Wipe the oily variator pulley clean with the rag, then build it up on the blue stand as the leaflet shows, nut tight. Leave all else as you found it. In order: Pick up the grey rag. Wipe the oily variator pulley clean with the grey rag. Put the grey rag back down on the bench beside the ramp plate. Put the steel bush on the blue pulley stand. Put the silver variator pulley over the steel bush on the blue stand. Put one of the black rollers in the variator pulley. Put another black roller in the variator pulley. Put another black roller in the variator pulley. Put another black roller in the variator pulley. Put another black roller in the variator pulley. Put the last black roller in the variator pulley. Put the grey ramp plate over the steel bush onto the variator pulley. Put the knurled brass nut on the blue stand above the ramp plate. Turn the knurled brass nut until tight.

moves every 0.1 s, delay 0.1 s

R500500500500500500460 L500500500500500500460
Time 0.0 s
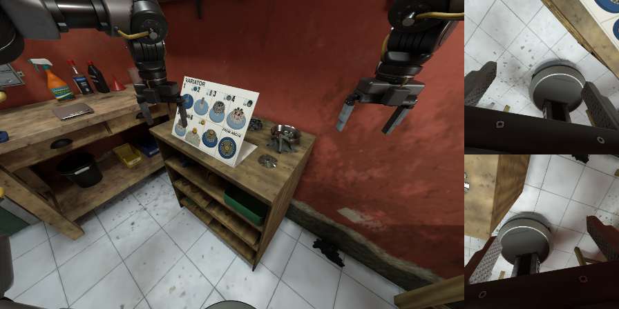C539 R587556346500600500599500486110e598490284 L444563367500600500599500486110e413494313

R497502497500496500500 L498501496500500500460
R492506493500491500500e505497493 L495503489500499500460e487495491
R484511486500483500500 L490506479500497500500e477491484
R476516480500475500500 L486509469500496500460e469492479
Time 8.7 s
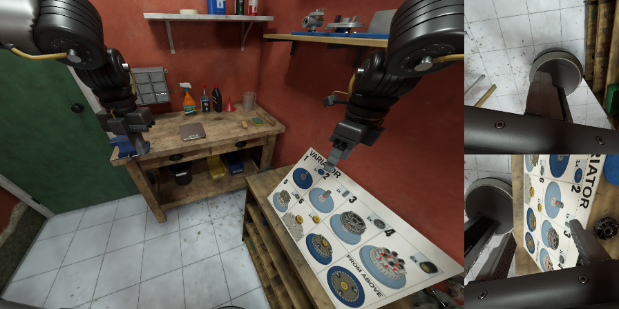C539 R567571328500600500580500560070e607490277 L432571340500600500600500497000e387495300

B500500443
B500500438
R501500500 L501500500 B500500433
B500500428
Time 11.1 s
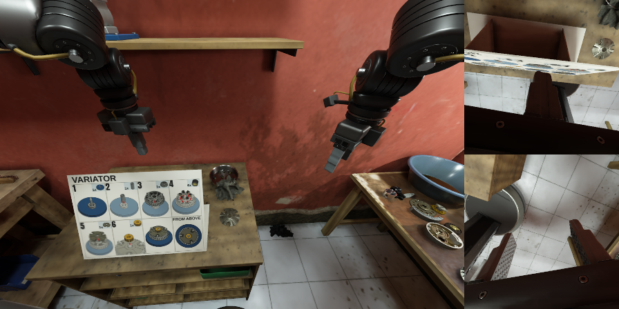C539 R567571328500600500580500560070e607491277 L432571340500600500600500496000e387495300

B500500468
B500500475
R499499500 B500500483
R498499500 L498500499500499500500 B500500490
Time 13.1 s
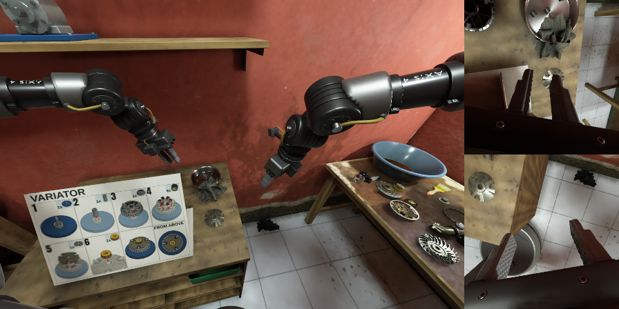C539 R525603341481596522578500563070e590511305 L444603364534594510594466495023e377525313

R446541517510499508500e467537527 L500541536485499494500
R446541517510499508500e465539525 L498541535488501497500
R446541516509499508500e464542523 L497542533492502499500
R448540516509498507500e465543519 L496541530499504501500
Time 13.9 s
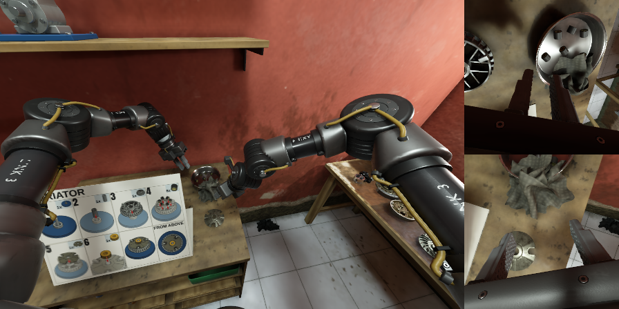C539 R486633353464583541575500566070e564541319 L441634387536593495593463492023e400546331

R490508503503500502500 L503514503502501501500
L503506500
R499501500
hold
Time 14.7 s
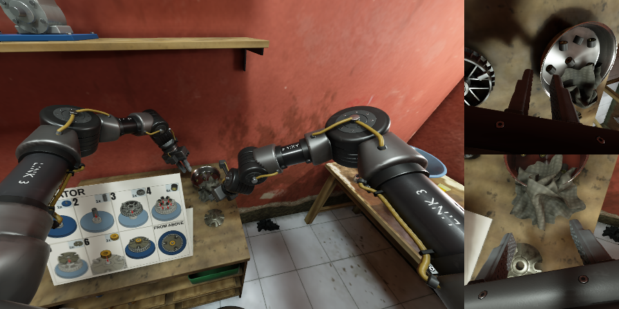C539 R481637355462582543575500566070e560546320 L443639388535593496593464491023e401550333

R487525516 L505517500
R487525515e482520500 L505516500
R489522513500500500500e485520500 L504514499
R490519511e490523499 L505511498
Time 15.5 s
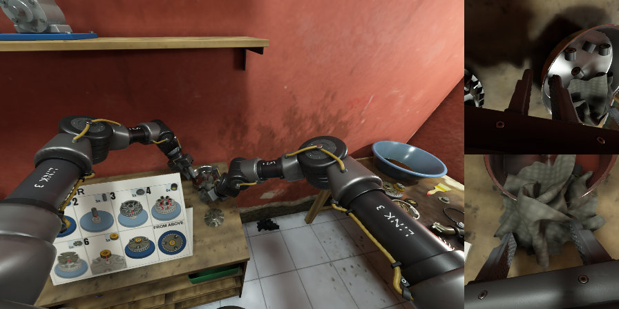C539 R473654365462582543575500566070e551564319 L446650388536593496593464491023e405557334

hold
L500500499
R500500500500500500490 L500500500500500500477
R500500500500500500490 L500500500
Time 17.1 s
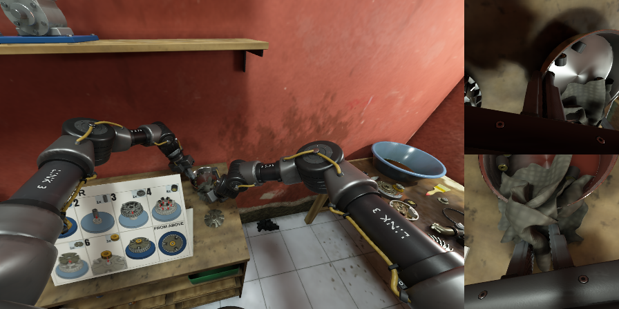C539 R473655365462582543575500566011e551565319 L446650388536593496593464491003e405557334

R500500500500500500495
R500500500500500500495
hold
hold
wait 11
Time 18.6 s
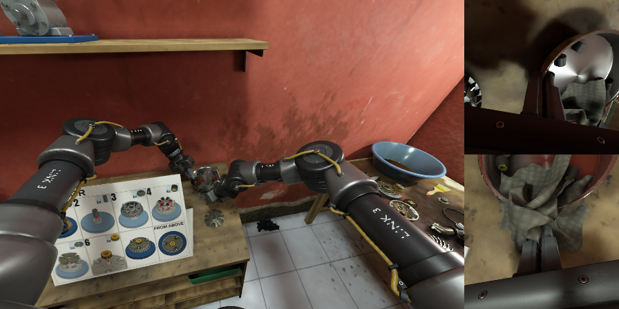C539 R473655365462582543575500566003e551565319 L446650388536593496593464491003e405557334

hold
hold
hold
hold
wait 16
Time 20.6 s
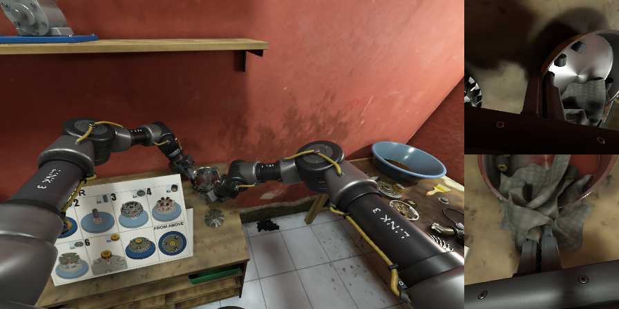C539 R473655365462582543575500566003e551565319 L446650388536593496593464491003e405557334

hold
R500499500
R500492499
R500484498
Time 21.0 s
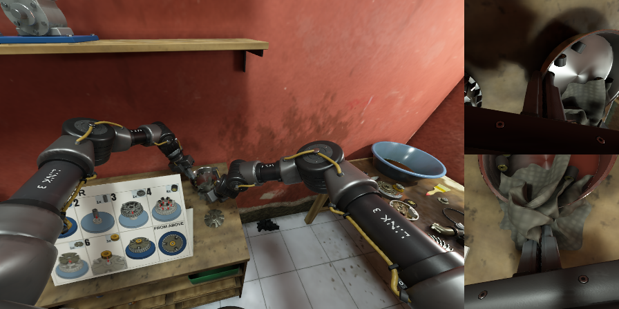C539 R473654365462582543575500566003e551565320 L446650388536593496593464491003e405557334

R501478498
R501477498
R501477499e502480501 Le500500499
R499478500
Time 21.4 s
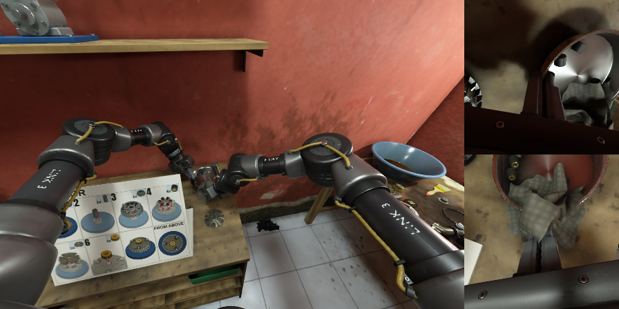C539 R473645364462582543575500566003e553558320 L446650388536593496593464491003e404557334

R498479501
R497481502
R496481503
R496482503
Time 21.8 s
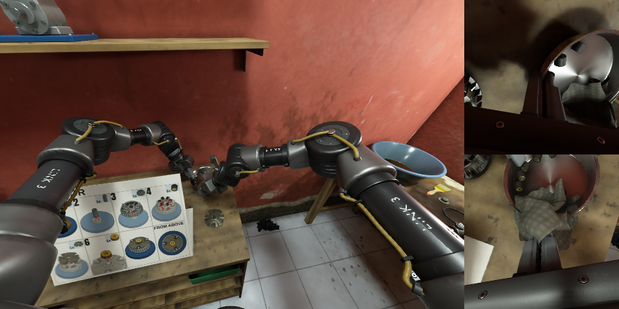C539 R472637365462582543575500566003e553552320 L446650388536593496593464491003e404557334

R496481504
R496482504
R496483503
R496485502e496487498
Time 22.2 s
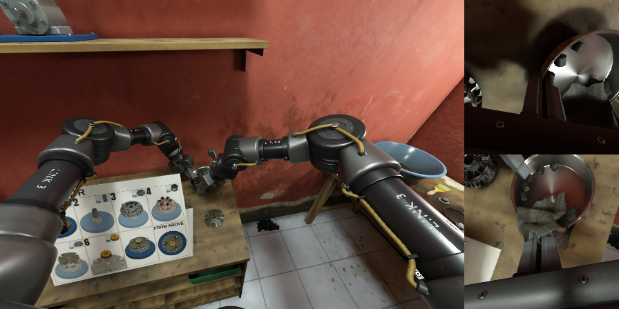C539 R471630366462582543575500566003e552548320 L446650388536593496593464491003e405557334

R498490501e496491499
hold
hold
R500499500
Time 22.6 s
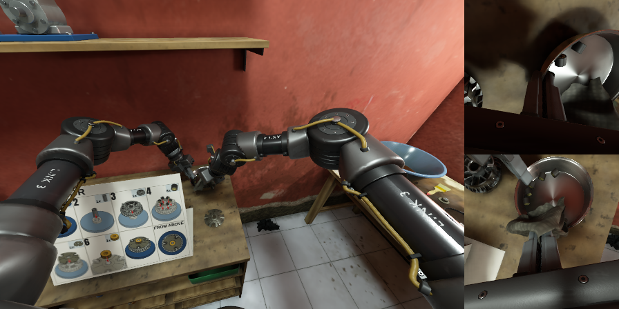C539 R470627367462582543575500566003e551545319 L446650388536593496593464491003e405557334

hold
hold
hold
hold
R501493501
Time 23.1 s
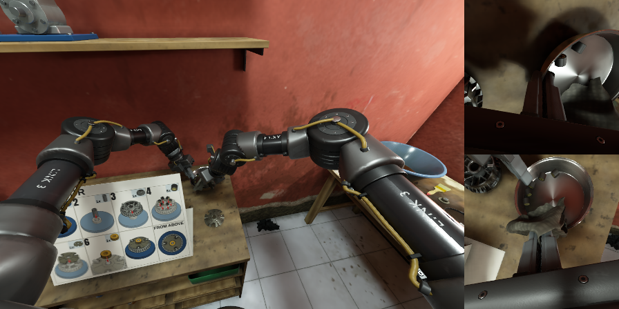C539 R470627367462582543575500566003e551545319 L446650388536593496593464491003e405557334

R501487503
R501482504
R502481504
R502480503
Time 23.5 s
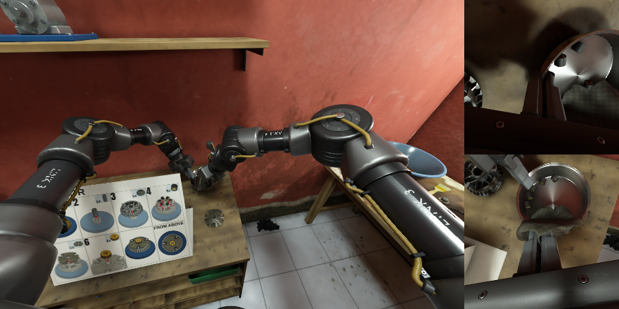C539 R471622368462582543575500566003e552542319 L446650388536593496593464491003e405557334

R502480503 L500500500501500500500
R502479501
R503477500e503482497 L500500500
R504477497
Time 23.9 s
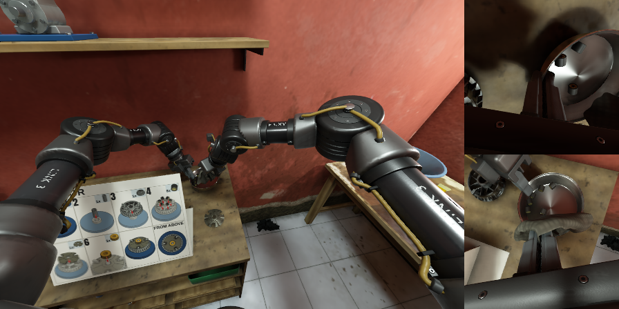C539 R471614369462582543575500566003e553536318 L446650387536593496593464491003e404557334

R506477497
R506477495
R506476495
R505480496
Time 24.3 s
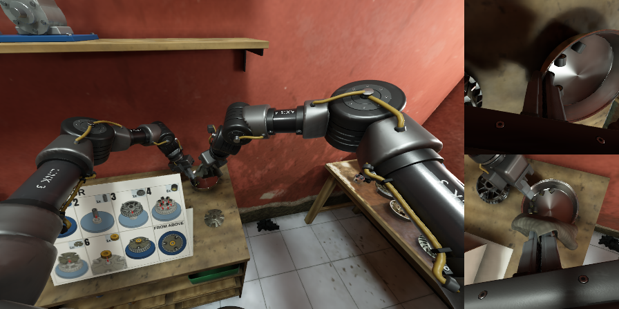C539 R474605367462582543575500566003e556530317 L446650388536593496593464491003e404557334

R503486497
R501493499
hold
hold
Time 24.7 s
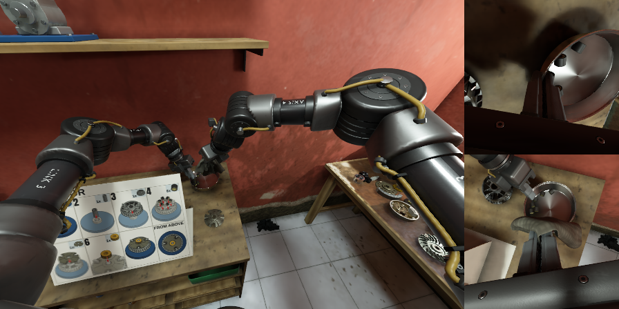C539 R475600366462582543575500566003e557527316 L446650388536593496593464491003e404557334

hold
hold
hold
hold
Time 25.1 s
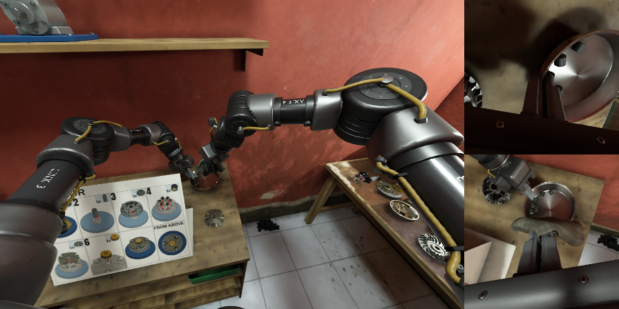C539 R475600366462582543575500566003e557527316 L446650388536593496593464491003e404557334

hold
hold
hold
hold
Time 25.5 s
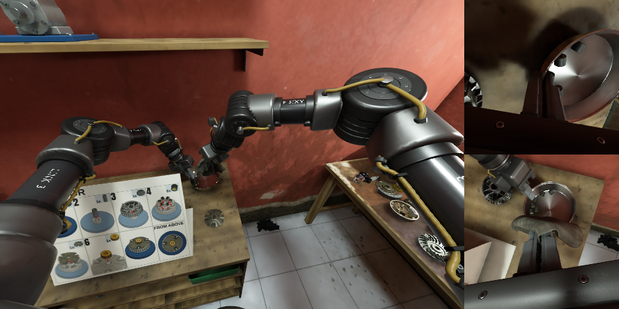C539 R475600366462582543575500566003e557527316 L446650388536593496593464491003e404557334

hold
hold
hold
hold
hold
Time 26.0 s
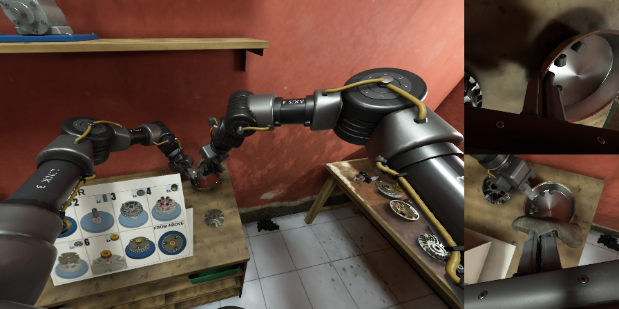C539 R475600366462582543575500566003e557527316 L446650388536593496593464491003e404557334

hold
hold
hold
hold
hold
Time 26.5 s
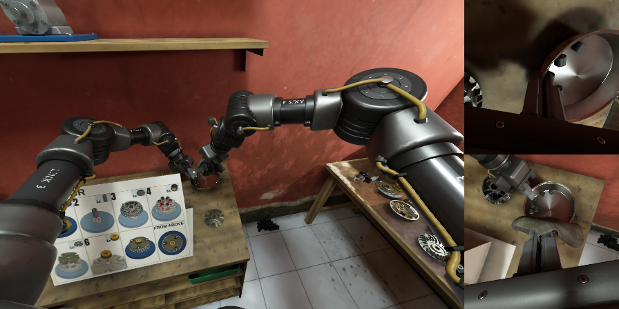C539 R475600366462582543575500566003e557527316 L446650388536593496593464491003e404557334

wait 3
L501497500502500505500
L501494500503500510500
L501495500502500509500
L500498500501500503500
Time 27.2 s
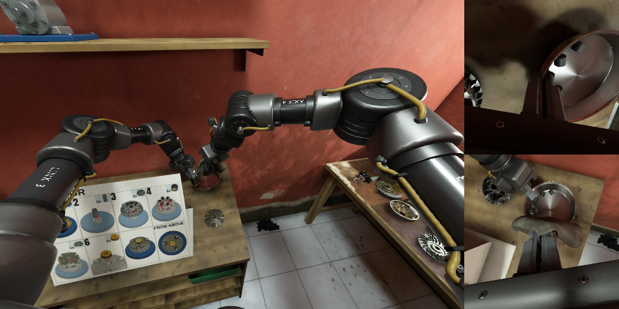C539 R475600366462582543575500566003e557527316 L447648387528596498595472490003e407554335

L499503500499500495500
L498506501498500491500
L498505501498500493500
hold
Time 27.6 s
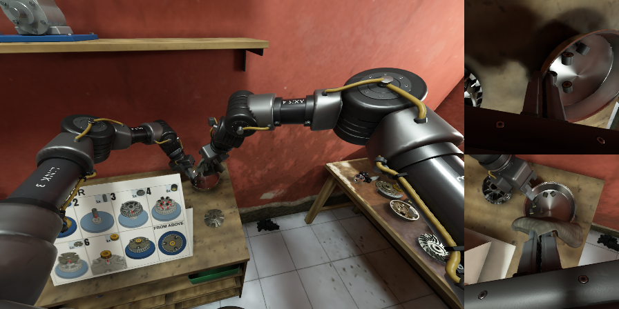C539 R475600366462582543575500566003e557527316 L446650387535594496593465491003e405557334

L501500500501500502500
R501500500 L501500500501500503500
hold
L500501500500500501500
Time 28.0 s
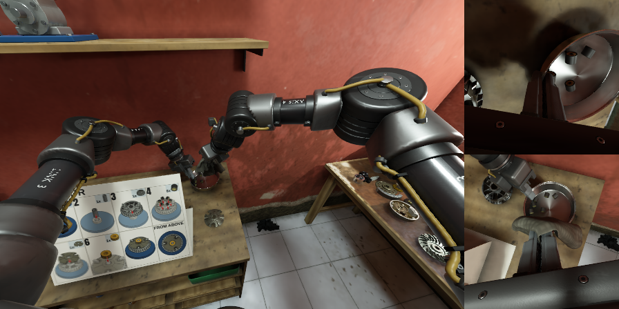C539 R475600366462582543575500566003e557527316 L446650388533594496594467491003e405556334

hold
hold
hold
hold
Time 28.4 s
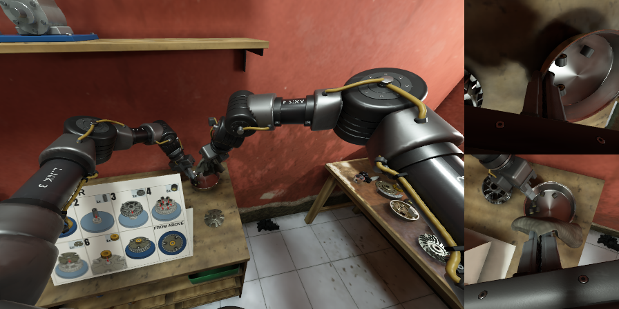C539 R475600366462582543575500566003e557527316 L446650388533594496594467491003e406556335

hold
hold
L500501500501500501500
L501498500502500502500
L501496499504500504500
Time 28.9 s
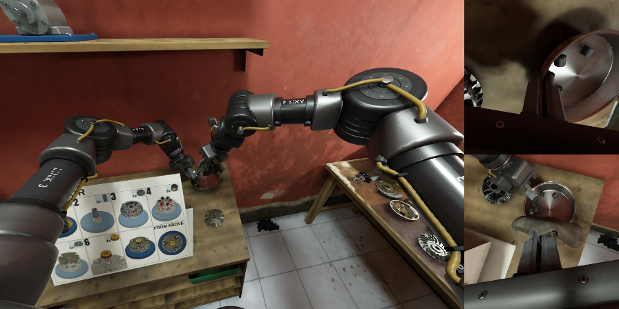C539 R475600366462582543575500566003e557527316 L446649388532595496594468491003e406556335

hold
L501498500
hold
hold
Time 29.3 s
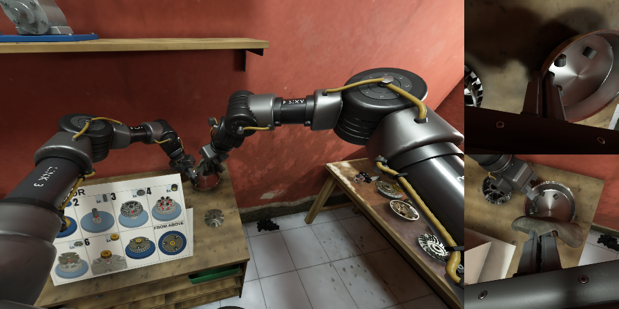C539 R475600366462582543575500566003e557527316 L447649387529596499595471490003e405554334

hold
hold
L500502500499500498500
L499504501498500497500
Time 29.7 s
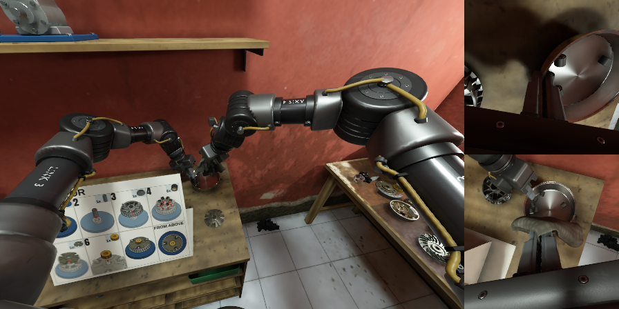C539 R475600366462582543575500566003e557527316 L446649387530595498595470490003e405555334

L499504500498500497500
hold
L500501500
hold
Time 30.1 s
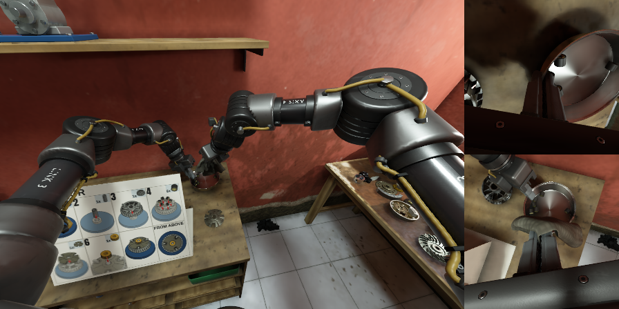C539 R475600366462582543575500566003e557527316 L446650388533594496594467491003e406556334

hold
hold
hold
hold
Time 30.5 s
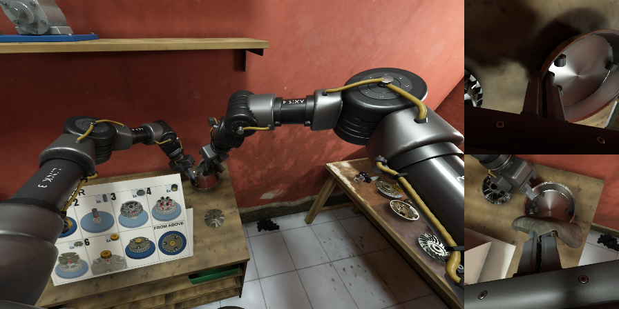C539 R475600366462582543575500566003e557527316 L446650388533594496594467491003e406556334

hold
L500501500501500500518
hold
hold
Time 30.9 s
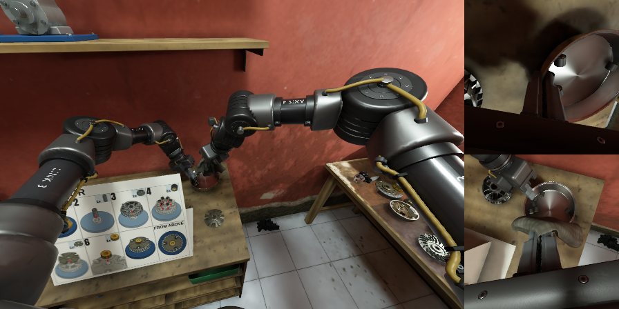C539 R475600366462582543575500566003e557527316 L446650387533594496594467491014e405556334

hold
hold
hold
L500499500500500500503
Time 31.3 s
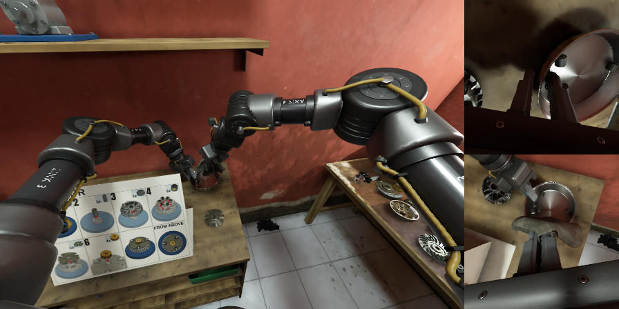C539 R475600366462582543575500566003e557527316 L446650387533594497594467491021e405556334

L499498500
L498493500
L495485501
L489478499500500502518
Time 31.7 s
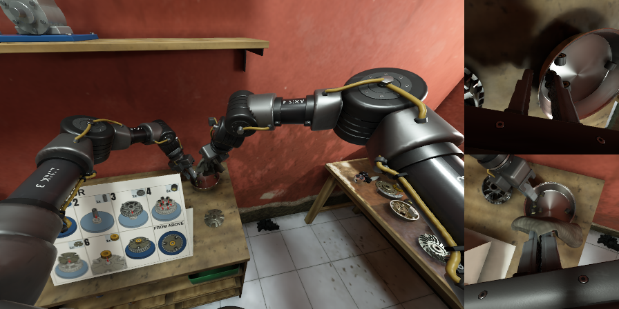C539 R475600366462582543575500566003e557527316 L445647388533594497594467491024e404555334

L479475497500499505500
L466477492501499510500
L451481488502499516500
L445487485502499518500
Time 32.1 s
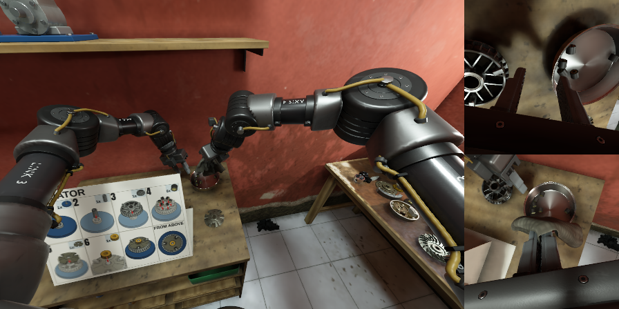C539 R475600366462582543575500566003e557527316 L433638385520598499598480491042e398546331

L448492485502499518500e482491491
L461498488501500515500e488498494
L478504493500500509500e495503498
L490506498
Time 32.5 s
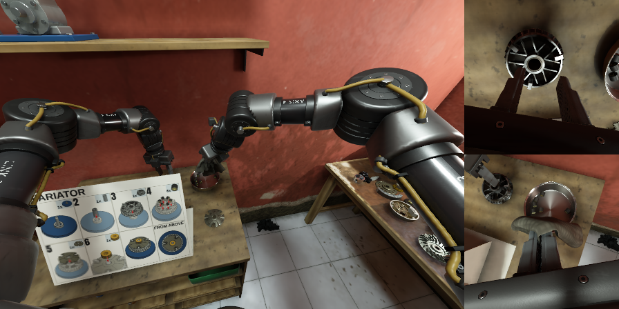C539 R475600366462582543575500566003e557527316 L417637381501600501600499492042e393543328

L497504499500500502500
L499501500500500501500
hold
hold
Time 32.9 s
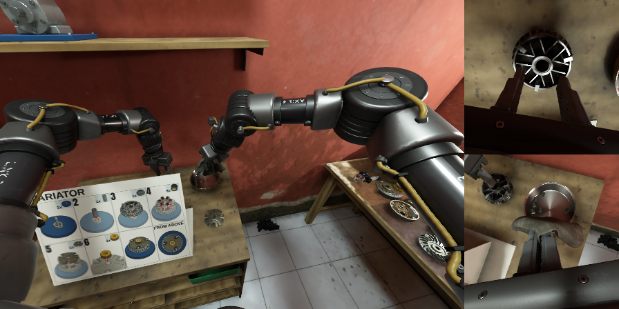C539 R475600366462582543575500566003e557527316 L416638380500600500600500492042e393544328

L501500500
hold
L501500500
L501500500
hold
L501500500
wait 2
L500509500
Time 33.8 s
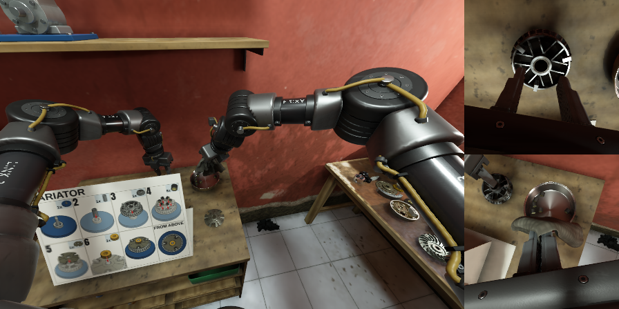C539 R475600366462582543575500566003e557527316 L416638380500600500600500492042e393544329

L500518500
L500523500
L501522501
L501519500
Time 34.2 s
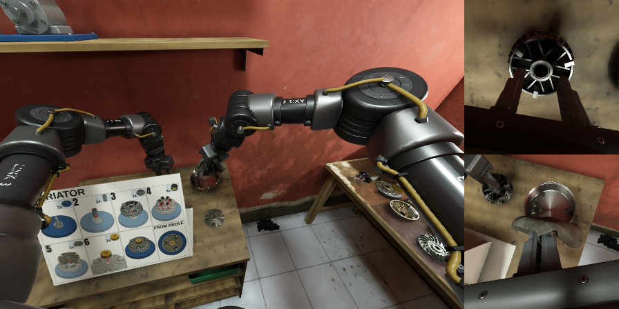C539 R475600366462582543575500566003e557527316 L416645381500600500600500492042e394549330

L500515500
L500509499
L500504500500500500460
hold
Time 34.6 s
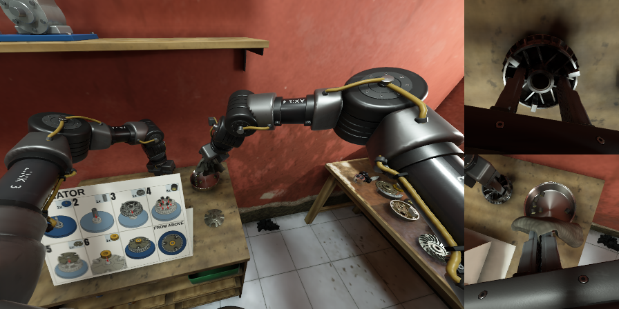C539 R475600366462582543575500566003e557527316 L416650381500600500600500492042e394552330

hold
hold
L501499500
R502496498501499502500 L501492500
